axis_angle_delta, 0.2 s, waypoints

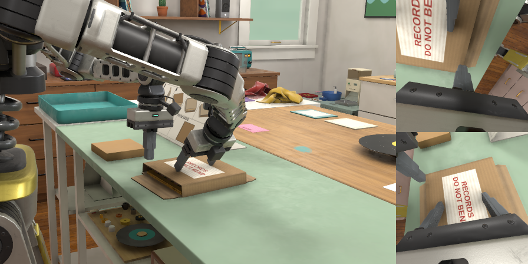R 439 143 46, -15 64 -75, 98 22 0, 90. L 333 204 61, -5 -1 -100, -97 -23 5, 0. Base. Camera 37 -927 402, 35 91 -23, 94 -35 2

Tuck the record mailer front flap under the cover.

right position: -0.2 0.0 -1.4; rotation: -0.97 0.15 -0.20 1.1
left position: -3.3 -3.0 -1.0; rotation: -0.09 1.00 0.00 2.5
base: 0.0 0.0 0.1
